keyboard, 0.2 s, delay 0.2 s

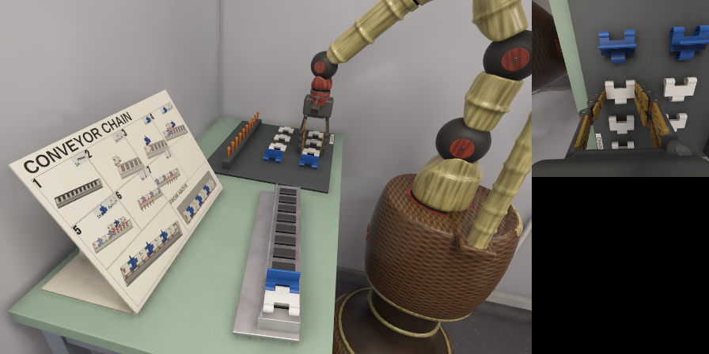R 191 452 990, 0 100 0, -97 0 24, 57. Camera 485, 3 51 86, 100 -6 0

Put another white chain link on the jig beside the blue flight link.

> r15 w1 x13
